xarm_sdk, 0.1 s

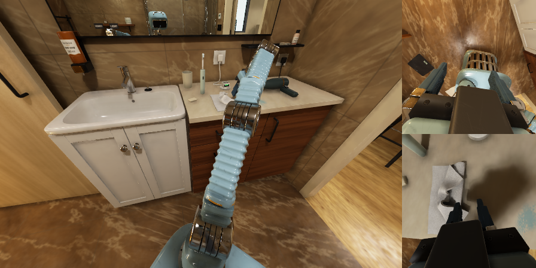R 215 -767 894, 43 -23 -87, -58 -81 -7, 35. L 425 202 892, 0 0 -100, 0 -100 0, 94. Camera 17 -75 1170, 41 -66 -63, -85 -52 0
right.set_servo_cartesian([215.3, -767.2, 894.5, -175.3, -28.8, -37.8])
right.set_gripper_position(315)
left.set_servo_cartesian([424.9, 201.9, 892.4, -179.9, 0.1, 0.0])
left.set_gripper_position(850)

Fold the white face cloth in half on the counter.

right.set_servo_cartesian([206.0, -761.7, 892.7, -169.9, -27.1, -44.3])
right.set_gripper_position(342)
left.set_servo_cartesian([425.0, 202.1, 892.4, -180.0, 0.1, 0.0])
